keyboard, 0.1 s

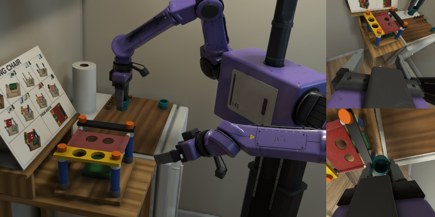R -108 635 1343, 0 100 1, 21 -1 98, 52. L 68 595 941, -61 58 55, 67 0 75, 94. Base. Camera 1735, 3 44 90, 100 -7 0

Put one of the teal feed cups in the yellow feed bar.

R> a9 r1 s20 x10
